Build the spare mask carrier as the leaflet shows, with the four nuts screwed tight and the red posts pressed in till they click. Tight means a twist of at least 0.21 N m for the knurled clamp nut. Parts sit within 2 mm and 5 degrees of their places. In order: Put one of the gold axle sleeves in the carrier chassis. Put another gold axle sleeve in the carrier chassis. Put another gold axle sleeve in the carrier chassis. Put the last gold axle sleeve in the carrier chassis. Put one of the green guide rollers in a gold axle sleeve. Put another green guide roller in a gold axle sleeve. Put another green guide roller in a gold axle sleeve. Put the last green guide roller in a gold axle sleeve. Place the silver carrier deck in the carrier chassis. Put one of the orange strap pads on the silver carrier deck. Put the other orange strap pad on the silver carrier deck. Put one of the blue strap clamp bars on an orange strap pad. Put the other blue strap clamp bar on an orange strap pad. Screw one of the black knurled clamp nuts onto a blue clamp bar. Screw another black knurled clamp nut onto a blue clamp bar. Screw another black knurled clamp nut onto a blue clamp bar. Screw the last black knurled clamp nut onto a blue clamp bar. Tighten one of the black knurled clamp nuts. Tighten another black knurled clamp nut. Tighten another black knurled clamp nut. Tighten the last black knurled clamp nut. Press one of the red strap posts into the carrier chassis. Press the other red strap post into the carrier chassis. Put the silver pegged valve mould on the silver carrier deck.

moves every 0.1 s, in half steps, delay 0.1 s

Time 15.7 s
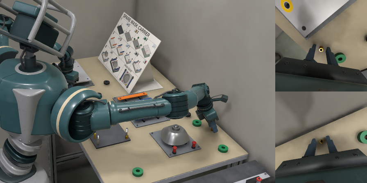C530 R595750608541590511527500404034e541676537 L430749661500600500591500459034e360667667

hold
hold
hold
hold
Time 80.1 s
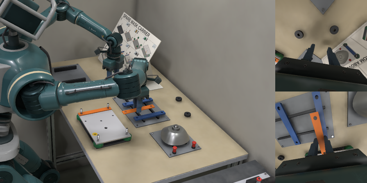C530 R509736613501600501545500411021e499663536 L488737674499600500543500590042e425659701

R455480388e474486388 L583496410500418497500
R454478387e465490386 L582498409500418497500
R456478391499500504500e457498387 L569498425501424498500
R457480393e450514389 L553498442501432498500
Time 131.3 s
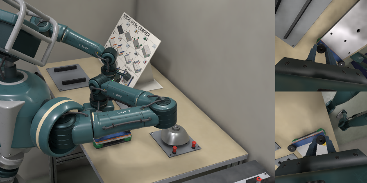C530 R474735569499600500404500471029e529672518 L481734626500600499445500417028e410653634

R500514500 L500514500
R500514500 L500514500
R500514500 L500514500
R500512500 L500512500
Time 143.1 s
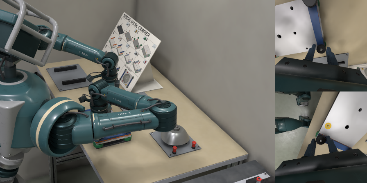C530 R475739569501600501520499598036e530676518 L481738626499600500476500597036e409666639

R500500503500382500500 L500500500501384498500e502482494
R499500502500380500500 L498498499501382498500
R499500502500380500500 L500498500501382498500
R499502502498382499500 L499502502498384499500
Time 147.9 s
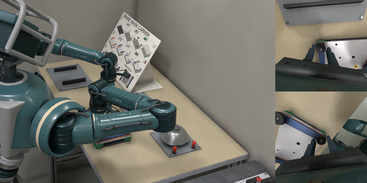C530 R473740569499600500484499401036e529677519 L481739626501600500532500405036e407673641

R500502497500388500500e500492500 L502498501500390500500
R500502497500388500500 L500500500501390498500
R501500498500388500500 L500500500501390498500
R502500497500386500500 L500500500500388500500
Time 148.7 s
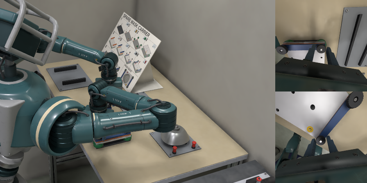C530 R474740568501600499600499495036e530676519 L481738626500600501592500539036e408671640

R504498501500386500500 L500500500500390500500
R502498501499386502500 L502498501501388498500
R502502501497388500500 L500502500501388498500
R500500503500386500500 L502498501501390498500
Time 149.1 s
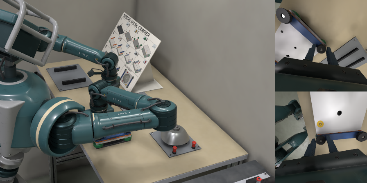C530 R474740568500600500570500571036e530675518 L481738626499600501533500594036e409668639

R502500501500388500500 L500500500500390500500e502484494
R502500501500388500500 L500500500500390500500
R500500503500388500500e500496500 L500500500501390498500
R500500503500386500500 L500500500501390498500
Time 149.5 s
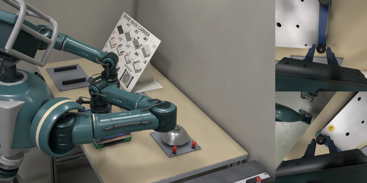C530 R474740569500600500493500600036e530676518 L481738626499600500453500588036e409665638

R500500503500388500500 L500500500500390500500
R499500502500388500500e499496502 L500500500498390499500
R499500502500396500500 L499500502501398498500
R497500500498432499500 L499498502500434500500
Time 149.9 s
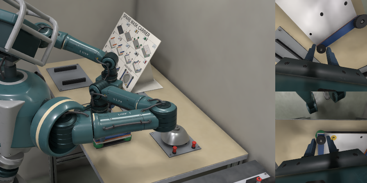C530 R474740569500600501422499562036e530675518 L481738626500600499403500526036e410662638

L500500500500476500500
hold
L500500500
R500500500502508501464 L500500500500510500464
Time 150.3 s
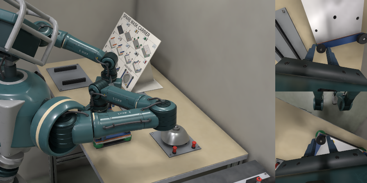C530 R474740569500600500411500545036e530675519 L481738627500600500400500506036e410662637

R502500501502548501500 L500500500500550500500
R501500498500592500500 L500500500499592502500
R501500498500614500500e501498498 L498500499499612502500
R501500498500616500500 L498500499500616500500
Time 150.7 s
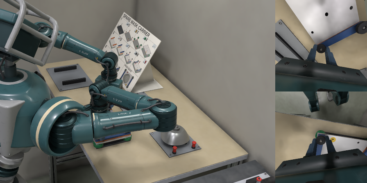C530 R474740569500600501440499580028e530675518 L481738626500600499414500550028e409664638

R501500498500616500500 L498500499502616501500
R501500498500618500500 L498500499500618503500
R500500497500618500500e501498498 L498500499500618503500
R498500499501616498500 L498500499500616503500
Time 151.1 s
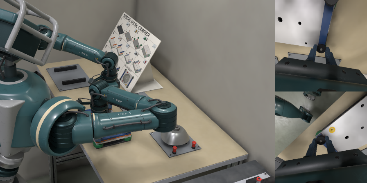C530 R474740569500600500523500597028e530676518 L481738626500600500483500599028e409667639

R498500499501618498500 L498502499499618502500
R498500499500618500500e500500500 L498502499499618502500
R497500500502618501500 L498502499499618502500e497504500
R497500500501616498500 L498502499499616502500
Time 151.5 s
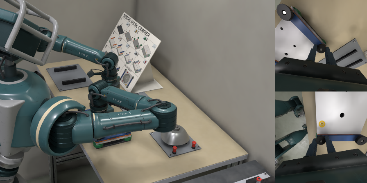C530 R474740568500600499590500544028e530676518 L481738626500600501565500576028e408669640

R499500502501616498500 L498502499500618503500
R499500502500618500500 L497502500499620502500
R499500502501618498500e499500502 L498502499499620502500
R498500503501620498500 L498502499500620500500e498508503
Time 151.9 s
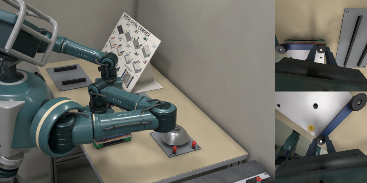C530 R474740568500600499592500461028e530676519 L481738627500600500600500501030e408672640

R500500503500620500500 L498502499500620500500
R500500503502612501500 L498500499499612502500
R499500502500570500500 L498500499499570502500
R499500502500526500500 L500500500502526501500
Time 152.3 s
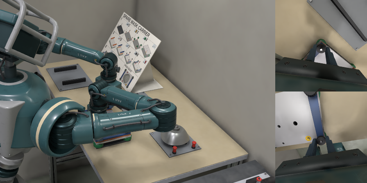C530 R473740569499600499532500405028e530676519 L481738626501600500567499426029e407673641

hold
hold
L502500501500500500500
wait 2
R499500502500538500500 L502500501500536500500
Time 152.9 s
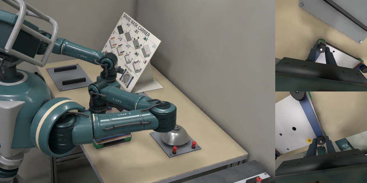C530 R473740569500600499531500405028e530676519 L481738626501600500565500424028e407673641

R499500502500574500500 L502500501500574500500
R499500502500588500500 L498500499499590502500
R500500503500584500500 L498500499499584502500
R500500503500554500500 L500500500500552500500
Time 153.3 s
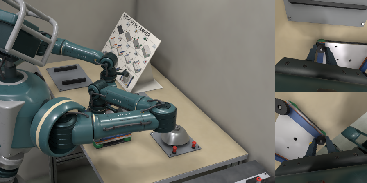C530 R473740569499600499474499403029e530677519 L481738626501600500514499401029e407674641

L501500498500520500500
L501500498500504500500
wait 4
R500500500503500500515 L501500498500502500515
hold
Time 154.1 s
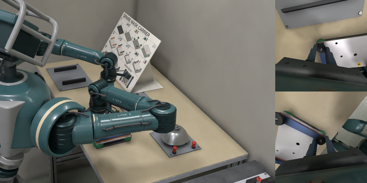C530 R473740569499600499466499406028e530677519 L481738626501600500506500400028e407674641

R500500500500500500500
hold
R502490501 L497492500
R505470504 L494474498
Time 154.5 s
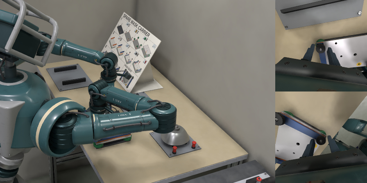C530 R473740569499600500466499406043e530677519 L481738626500600500505500400043e407674641

R509462505500494500500 L491466495500488500500
R513468506500486500500e500476490 L487474494500468500500
R515480507500474500500 L485486493500450500500e489482504
R513488506500460500500 L486492492500436500500e490480503
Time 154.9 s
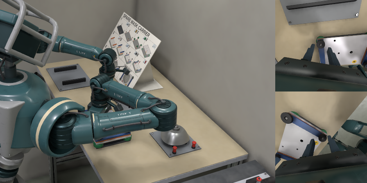C530 R476733570499600500472500404043e530673517 L479733625501600500521500402043e405670642

R513492506500452500500 L486494492500426500500
R513496506500448500500 L486498492500422500500
R513496506500444500500 L485498493500418500500
R513498506500442500500 L483498492500414500500
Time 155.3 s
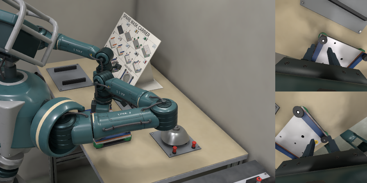C530 R479731572499600500515500401043e530673516 L475731623500600500575500434043e403668643

R515498507500440500500 L485496493500410500500
R515498507500438500500 L485498493500408500500
R515498507500436500500 L486498492500406500500e489482501
R515498507501434498500 L485498490500402500500e490478500
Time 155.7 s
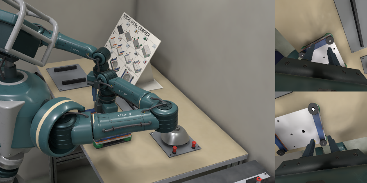C530 R482731573499600499552500415043e530674515 L472731622500600500599500487043e400665643

R515498507501434498500 L485496490501402498500
R515498507500432500500 L483498492501400498500
R515498507500430500500 L485498493500398500500
R515498507500430500500 L486498492498398499500
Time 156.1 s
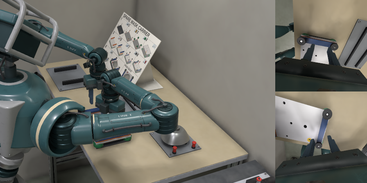C530 R486730575500600500590500457043e530675514 L469730620500600501576500566043e398662643

R515498507500430500500e501496496 L486498492500398500500
R515498507500430500500 L485498493500398500500e492478497
R515498507500428500500 L485498490500398500500e490476497
R513498506500428500500 L483496492501398498500e490478497
